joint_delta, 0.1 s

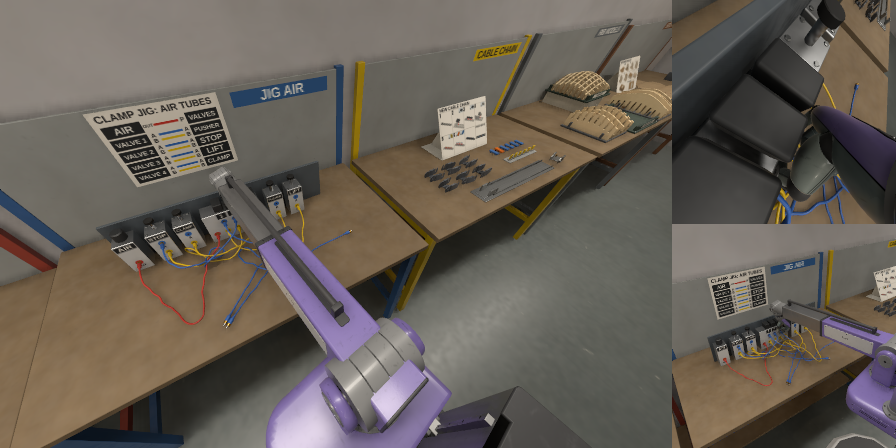R joints 3 87 280 -14 -92 104, 812 -68 92, 10 37 -93, -28 -88 -38, 0, tips 18 35 105, 19 59 105, 7 33 70, -8 29 64, -17 31 57. Torso joints 708. Base. Camera 17 118 838, 51 -45 -73, -66 -75 0

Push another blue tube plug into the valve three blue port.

R500500500501500501500t500499500i500501500m500500500r500500499l501500501 B500500500
